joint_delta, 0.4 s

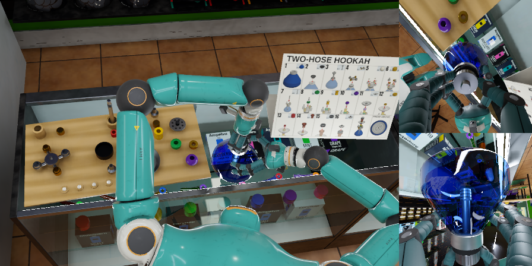R joints 62 55 -52 117 102 -36 -118, 408 32 85, 8 90 -42, -100 8 -2, 93, tips 0 -53 146, 12 64 147, -12 50 147. L joints 123 48 -90 98 -61 83 55, 408 44 153, 0 0 -100, 96 -30 0, 35, tips 0 28 145, 12 -24 146, -12 -25 146. Torso joints 486. Base. Camera -257 95 1190, 54 6 -84, 22 -97 7

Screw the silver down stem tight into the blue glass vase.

R496497495496499498496485t500520500i500485502m500485500 L447492573499459545018485t500487496i500510497m500509497 B500500500
